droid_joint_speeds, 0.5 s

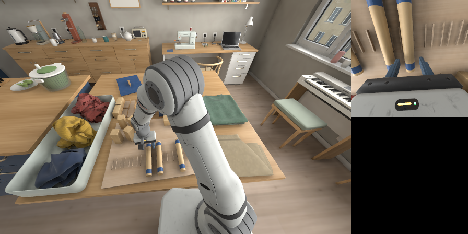R joints -46 30 117 -1 33 -145, 384 334 891, 0 -1 -100, -20 98 -1, 52. Torso joints 509. Base. Head 3 46. Camera 4 154 1542, 70 3 -72, 5 -100 0

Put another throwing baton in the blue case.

[0.00, 0.07, 0.00, 0.00, -0.07, 0.00, 0.94, 0.000, 0.000, 0.000, 0.000, 0.00, 0.00]
